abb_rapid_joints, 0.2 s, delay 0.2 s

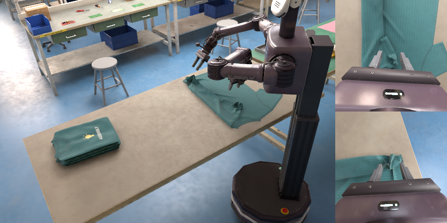R joints 70 77 -87 77 -39 22 -120, 575 -463 123, 52 37 -77, 58 -81 0, 50. L joints 88 -7 -99 111 -71 -27 -31, 290 -175 146, 24 -34 -91, -82 -58 0, 50. Torso joints 762. Base. Camera 267 1481 1147, 22 -78 -58, -97 -22 -8
T_ROB_R: MoveAbsJ [69.9,77.5,-87.1,76.8,-39.0,21.9,-120.0], vmax, fine, tool0;
T_ROB_R: g_MoveTo 50.0;
T_ROB_L: MoveAbsJ [87.5,-7.1,-98.9,110.7,-70.5,-27.5,-30.5], vmax, fine, tool0;
T_ROB_L: g_MoveTo 50.4;
Set_torso [761.9];
Set_base [0.0,0.0,0.0];

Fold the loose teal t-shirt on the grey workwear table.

T_ROB_R: MoveAbsJ [76.3,67.9,-88.5,69.4,-52.8,15.2,-121.3], vmax, fine, tool0;
T_ROB_L: MoveAbsJ [87.6,-7.2,-98.9,110.8,-70.6,-27.5,-30.4], vmax, fine, tool0;
Set_base [-0.2,-0.1,0.0];
